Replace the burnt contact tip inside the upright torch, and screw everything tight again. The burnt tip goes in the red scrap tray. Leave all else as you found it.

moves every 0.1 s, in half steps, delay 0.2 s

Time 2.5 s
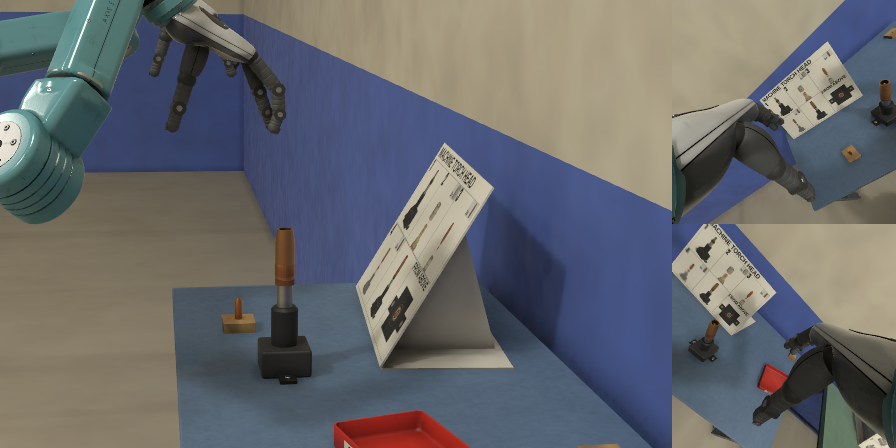C512 R470540577500600500597500523096t515488623i521606624m504606625e425546530 L447533682500600500403500477096t515512623i521394624m504394625e403522736

hold
B503497499
B511488496
B521477492
B529467489
B535461487
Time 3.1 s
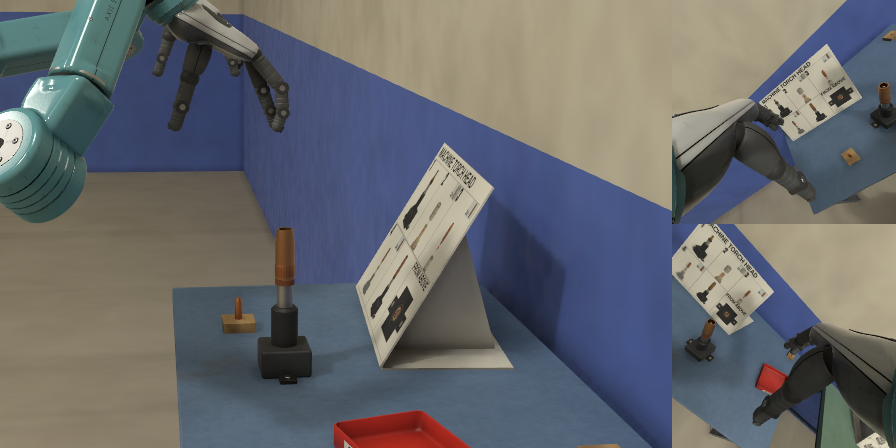C512 R474539572500600500598500522096t515488623i521606624m504606625e429546525 L453533678500600500402500478096t515512623i521394624m504394625e410522732

B538458486
B537459486
B533463487
B527471489
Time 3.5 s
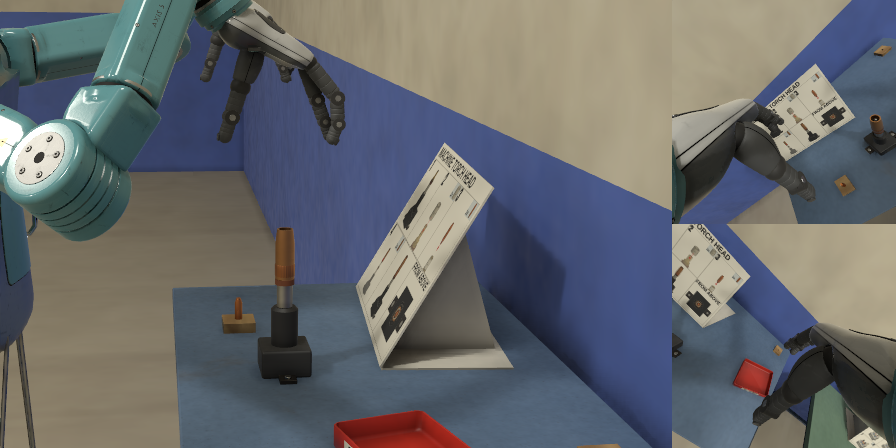C512 R492540552500600500598500518096t515488623i521606624m504606625e444546508 L475533658500600500402500482096t515512623i521394624m504394625e433522715

B518481493
B507492497
hold
hold
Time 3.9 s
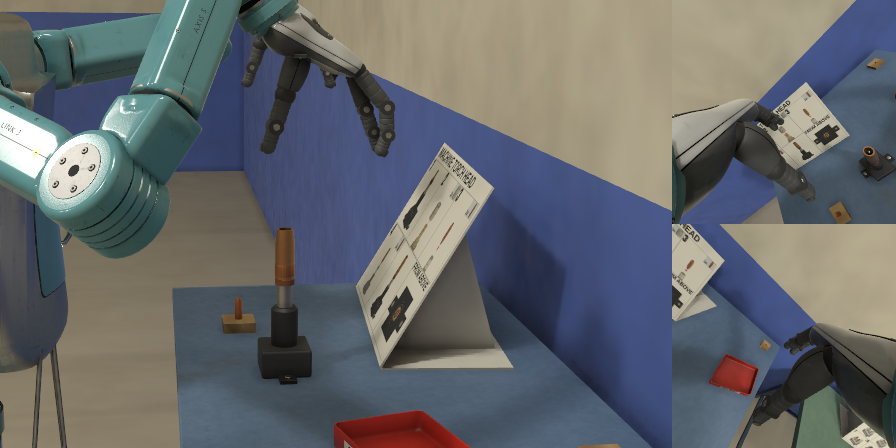C512 R501540541500600500599500516096t515488623i521606624m504606625e452546498 L487533648500600500401500484096t515512623i521394624m504394625e446522705

hold
hold
hold
hold
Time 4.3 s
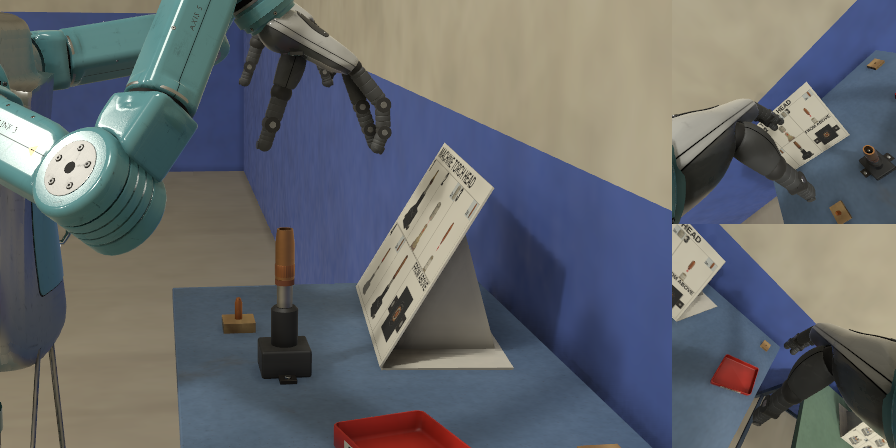C512 R500540542500600500599500516096t515488623i521606624m504606625e451546498 L485533648500600500401500484096t515512623i521394624m504394625e445522706

hold
hold
Ri501500500m501500500
Ri502500500
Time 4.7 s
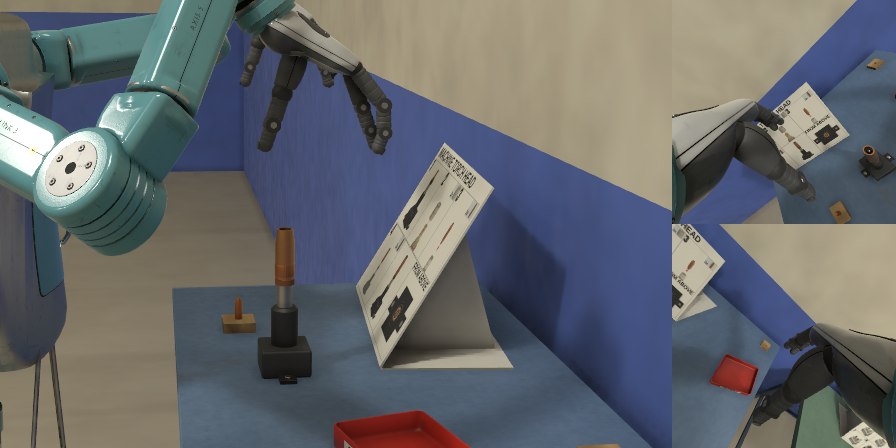C512 R500540542500600500599500515096t515488623i521606624m504606625e452546498 L485533648500600500401500484096t515512623i521394624m504394625e445522706

Rm502500500
hold
hold
Ri501500500
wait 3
Li501500500m501500500
Li502500500
Lm502500500
Li502500500
hold
hold
